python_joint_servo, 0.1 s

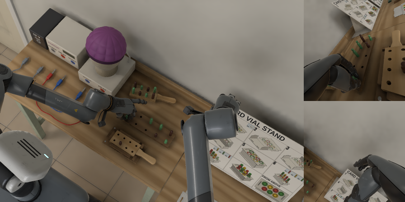R joints 7 126 17 118 110 -61 39, 520 -311 467, 0 0 -100, 100 0 0, 96, tips 17 -13 122, 29 106 123, 6 107 125, -18 107 121. L joints 50 49 -83 109 27 -37 50, 518 -3 31, 4 -7 -100, -71 70 -7, 2, tips 21 -39 124, 25 -59 124, 6 -57 122, -21 -141 100. Torso joints 706. Camera 34 -280 1439, 39 14 -91, 53 -85 9
right.servo_j([0.114, 2.199, 0.293, 2.054, 1.921, -1.070, 0.684])
right.gripper.move(0.096)
right.move_thumb(0.017, -0.013, 0.122)
right.move_index(0.029, 0.106, 0.123)
right.move_middle(0.006, 0.107, 0.125)
right.move_ring(-0.018, 0.107, 0.121)
left.servo_j([0.870, 0.850, -1.441, 1.896, 0.465, -0.653, 0.869])
left.gripper.move(0.002)
left.move_thumb(0.021, -0.039, 0.124)
left.move_index(0.025, -0.059, 0.124)
left.move_middle(0.006, -0.057, 0.122)
left.move_ring(-0.021, -0.141, 0.100)
torso.move(0.706)

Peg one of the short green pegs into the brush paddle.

right.servo_j([0.113, 2.199, 0.293, 2.053, 1.922, -1.069, 0.683])
left.servo_j([0.870, 0.848, -1.441, 1.894, 0.465, -0.652, 0.869])
left.gripper.move(0.000)
left.move_thumb(0.020, -0.041, 0.122)
left.move_index(0.024, -0.055, 0.123)
left.move_middle(0.006, -0.049, 0.119)
left.move_ring(-0.021, -0.141, 0.099)
